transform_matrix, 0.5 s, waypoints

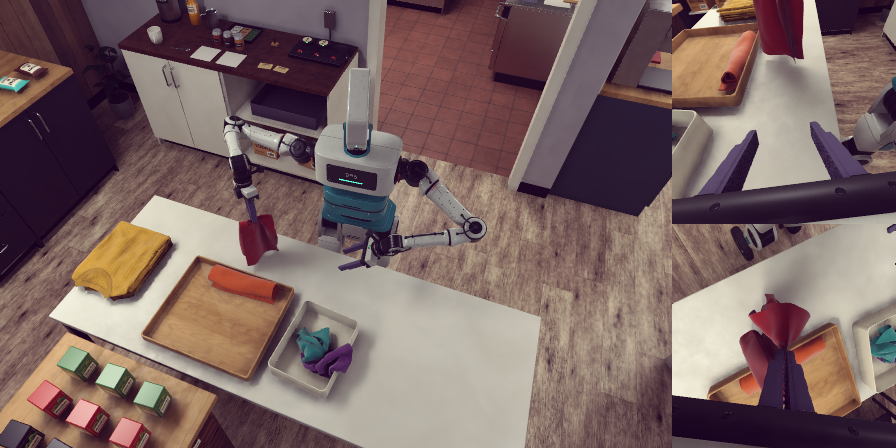R 333 -357 276, 20 18 -96, 60 76 26, 3. L 326 25 132, 6 -77 -64, -100 -8 0, 77. Base. Camera 1412 321 1721, -61 -19 -77, -29 96 -1
right matrix: -0.774 0.601 0.198 0.333 0.631 0.756 0.175 -0.357 -0.044 0.261 -0.964 0.276; gripper: 0.003
left matrix: 0.049 -0.997 0.058 0.326 -0.638 -0.076 -0.766 0.025 0.768 0.001 -0.640 0.132; gripper: 0.077
base: 0.000 0.000 0.000

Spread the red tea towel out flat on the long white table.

right matrix: -0.723 0.658 0.211 0.307 0.689 0.707 0.161 -0.383 -0.043 0.262 -0.964 0.277; gripper: 0.000
left matrix: 0.057 -0.996 0.066 0.326 -0.638 -0.087 -0.765 0.028 0.768 0.002 -0.640 0.132
base: -0.003 0.000 0.086
